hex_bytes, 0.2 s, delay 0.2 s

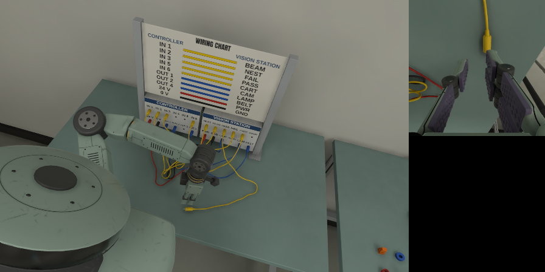R 50 969 544, -13 99 1, -1 1 -100, 24. Base. Camera 1041, 9 75 66, 99 -12 0

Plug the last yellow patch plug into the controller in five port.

7FB808803800800800CC1800800800
